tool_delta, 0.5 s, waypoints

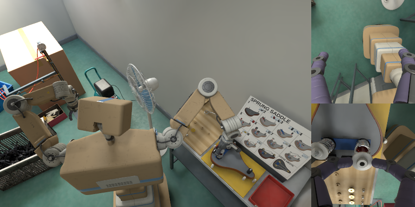R 321 1061 484, 0 100 0, -76 0 -65, 30, tips 0 -25 130, 0 22 131. L -528 939 682, 0 100 0, 99 0 13, 126, tips 0 75 146, 0 -74 147. Base. Camera 1203, -5 77 63, 100 7 0

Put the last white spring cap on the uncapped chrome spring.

R503501502500500500485t500506497i500490496 L500500500 B500500500
